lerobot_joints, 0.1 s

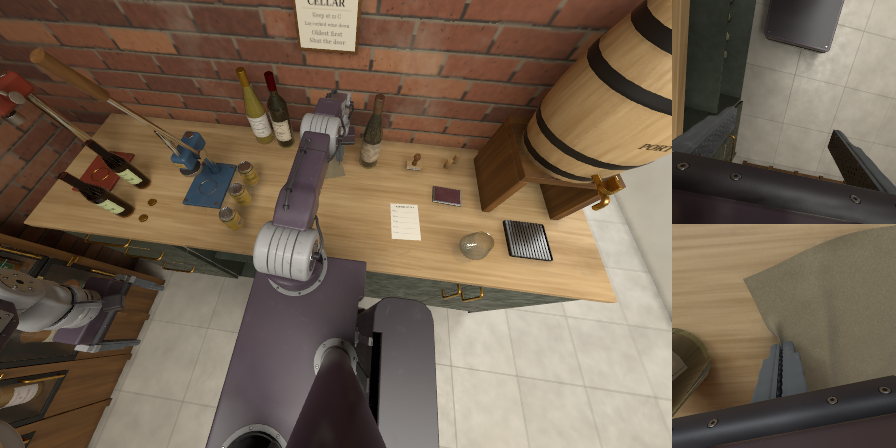R joints 94 78 39 0 61 -14, 22 -720 14, -1 -2 -100, 99 17 -1, 2. L joints -32 32 92 0 56 32, 405 -34 185, 0 0 -100, 0 100 0, 110. Torso joints 769. Camera -52 -63 758, 6 -42 -91, -99 -13 0
{"right_j1.pos": 94.0, "right_j2.pos": 78.3, "right_j3.pos": 38.9, "right_j4.pos": -0.3, "right_j5.pos": 61.3, "right_j6.pos": -13.6, "right_grip.pos": 2, "left_j1.pos": -32.4, "left_j2.pos": 32.5, "left_j3.pos": 91.6, "left_j4.pos": 0.0, "left_j5.pos": 55.9, "left_j6.pos": 32.4, "left_grip.pos": 100, "t1.pos": 768.9}

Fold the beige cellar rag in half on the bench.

{"right_j1.pos": 88.4, "right_j2.pos": 72.9, "right_j3.pos": 48.4, "right_j4.pos": -11.4, "right_j5.pos": 56.5, "right_j6.pos": -2.2, "right_grip.pos": 0, "left_j1.pos": -32.4, "left_j2.pos": 32.4, "left_j3.pos": 91.6, "left_j4.pos": 0.0, "left_j5.pos": 55.9, "left_j6.pos": 32.3, "left_grip.pos": 100, "t1.pos": 768.8}
